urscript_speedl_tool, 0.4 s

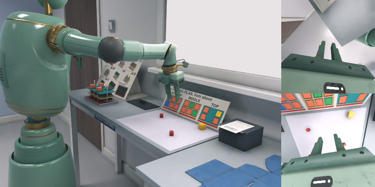R 148 309 1131, 16 98 9, 67 -4 -74, 37. L -430 285 1846, 1 100 0, -27 1 -96, 20. Base. Camera 441, 0 25 97, 100 0 0

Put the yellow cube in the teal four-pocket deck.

speedl(in_tool([-0.012, 0.165, 0.060, -0.01, 0.04, 0.63]), a=5) # right
rq_move(169) # right
speedl(in_tool([0.000, 0.000, 0.000, 0.00, 0.00, 0.00]), a=5) # left
rq_move(208) # left
set_base([0.000, 0.000, 0.000])
